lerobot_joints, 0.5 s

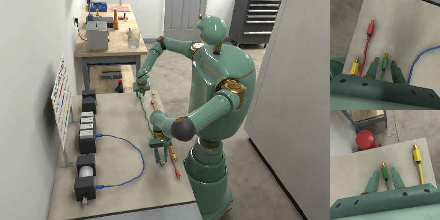R joints 88 63 -114 115 -153 103 -64, 386 -396 887, 1 -42 -91, -100 -3 0, 34. L joints 91 36 -119 117 -144 109 -36, 362 238 887, -2 42 -91, 100 4 0, 34. Torso joints 364. Base. Camera 588 1164 1843, -20 -80 -57, -98 20 5
{"right_j1.pos": 88.0, "right_j2.pos": 62.6, "right_j3.pos": -113.6, "right_j4.pos": 114.6, "right_j5.pos": -153.3, "right_j6.pos": 102.9, "right_j7.pos": -63.7, "right_grip.pos": 31, "left_j1.pos": 91.2, "left_j2.pos": 35.8, "left_j3.pos": -118.6, "left_j4.pos": 117.0, "left_j5.pos": -144.4, "left_j6.pos": 108.8, "left_j7.pos": -36.3, "left_grip.pos": 31, "t1.pos": 363.8, "forward.pos": 0.0, "left.pos": 0.0, "turn_left.pos": 0.0}

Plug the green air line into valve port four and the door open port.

{"right_j1.pos": 86.1, "right_j2.pos": 61.8, "right_j3.pos": -113.7, "right_j4.pos": 113.3, "right_j5.pos": -153.9, "right_j6.pos": 101.0, "right_j7.pos": -62.3, "right_grip.pos": 31, "left_j1.pos": 89.6, "left_j2.pos": 35.3, "left_j3.pos": -118.9, "left_j4.pos": 115.6, "left_j5.pos": -145.2, "left_j6.pos": 107.4, "left_j7.pos": -35.8, "left_grip.pos": 31, "t1.pos": 363.8, "forward.pos": -0.1, "left.pos": 0.0, "turn_left.pos": 0.0}
